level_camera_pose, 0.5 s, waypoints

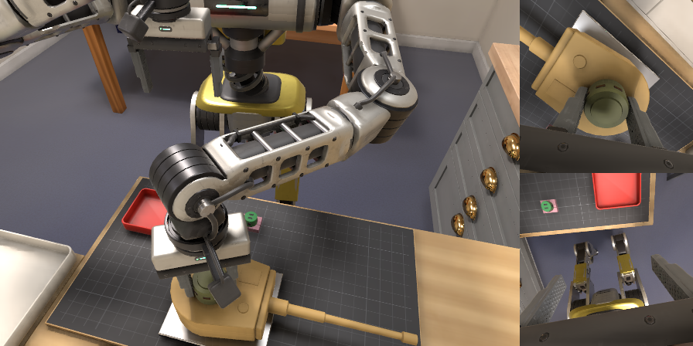R -131 317 513, 0 100 0, -99 0 11, 110. L -71 461 232, 0 100 0, -98 0 -20, 49. Base. Camera 555, 0 72 70, 100 0 0
R467579378500600500401500511110 L482615308500600500402500480049 B500500500

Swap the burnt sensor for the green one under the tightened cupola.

L482615308500600500445500416042
